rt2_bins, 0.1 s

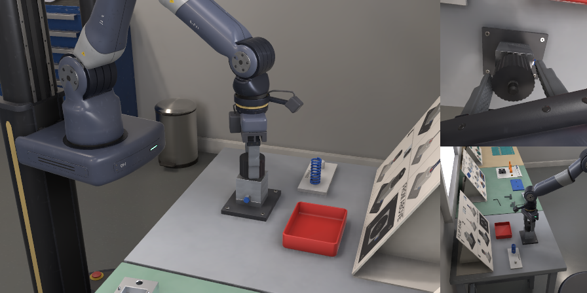R 537 -41 943, 1 0 -100, 55 -83 1, 62. Base. Camera 1002 -923 1423, -48 78 -40, 86 52 -2

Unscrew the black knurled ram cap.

0 128 128 128 128 128 128 111 128 128 128
